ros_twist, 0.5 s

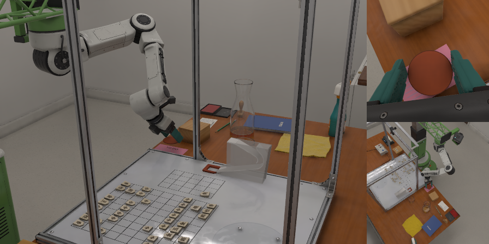R 577 -320 786, 58 -21 -79, -35 -94 0, 66. Camera -813 -1090 1497, 82 43 -38, 45 -89 -2

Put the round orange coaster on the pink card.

twist: {linear: {x: 0.004, y: 0.017, z: -0.054}, angular: {x: 0.00, y: 0.00, z: 0.00}}
gripper: {position: 0.056}
